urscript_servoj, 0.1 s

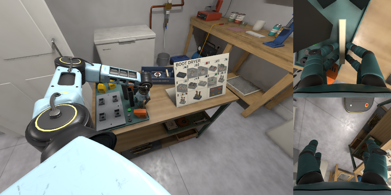R joints -11 131 25 120 -49 79 129, 382 -260 313, 0 0 -100, 0 100 0, 112, tips 19 -66 131, 19 66 131, -19 66 131, -19 -66 131. L joints 81 74 -103 110 -111 77 31, 423 381 49, 4 21 -98, 98 -18 0, 15, tips 18 16 131, 19 -16 131, -19 -15 131, -19 15 131. Torso joints 705. Base. Head 42 48. Camera 111 53 603, 49 45 -74, 67 -74 0
servoj([-0.1887, 2.2935, 0.4411, 2.0863, -0.8636, 1.3735, 2.2499]) # right
rq_move(0) # right
set_thumb([0.019, -0.066, 0.131]) # right
set_index([0.019, 0.066, 0.131]) # right
set_middle([-0.019, 0.066, 0.131]) # right
set_ring([-0.019, -0.066, 0.131]) # right
servoj([1.4082, 1.2829, -1.7894, 1.9182, -1.9419, 1.3407, 0.5476]) # left
rq_move(220) # left
set_thumb([0.018, 0.016, 0.131]) # left
set_index([0.019, -0.016, 0.131]) # left
set_middle([-0.019, -0.015, 0.131]) # left
set_ring([-0.019, 0.015, 0.131]) # left
set_torso([0.705])
set_base([0.000, 0.000, 0.0000])
set_head([0.7343, 0.8388])

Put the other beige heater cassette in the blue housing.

rq_move(255) # left
set_thumb([0.018, 0.008, 0.129]) # left
set_index([0.019, -0.006, 0.128]) # left
set_middle([-0.019, -0.006, 0.128]) # left
set_ring([-0.019, 0.004, 0.127]) # left
